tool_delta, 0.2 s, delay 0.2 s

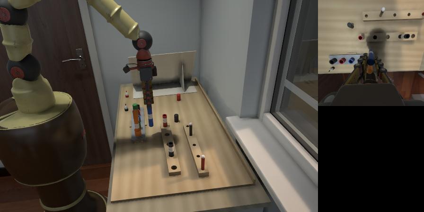R -83 525 965, 0 100 -1, 10 -1 -99, 22. Base. Camera 732, -3 49 87, 100 7 0

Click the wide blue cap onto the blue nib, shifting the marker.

R496424500501500500490 B500500500
